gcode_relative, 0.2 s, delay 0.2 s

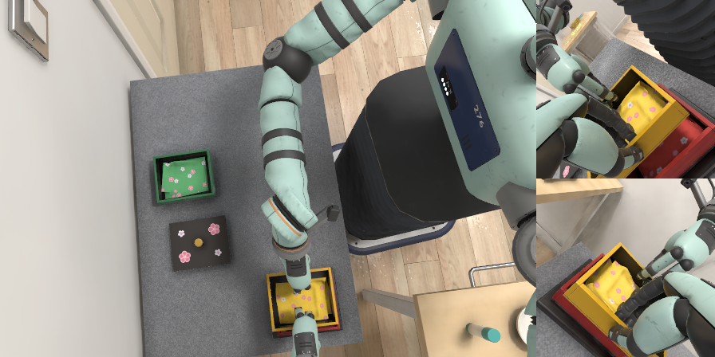R 398 190 96, -1 -1 -100, 13 99 -1, 0, tips 13 33 103, 18 46 104, 4 46 104. L 412 290 98, 0 -1 -100, 12 99 -1, 0, tips 14 -34 103, 18 -46 104, 4 -47 105. Base. Camera 440 169 918, -3 -21 -98, -97 23 -2

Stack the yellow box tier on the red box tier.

T1 G91 G1 X-0.6 Y4.5 Z-1.0
T2 G91 G1 X-1.4 Y3.7 Z-1.1
